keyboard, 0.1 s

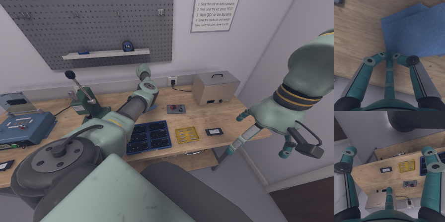R 250 300 173, 0 100 0, -83 0 56, 142, tips 0 -82 147, 71 41 147, -71 41 147. L -125 569 682, 11 99 3, -56 9 -83, 0, tips 0 8 147, 5 -3 147, -9 -4 147. Camera 597, 0 72 70, 100 0 0

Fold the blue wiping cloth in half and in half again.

L> d12 r2 w7 i3 e1 l1 z11
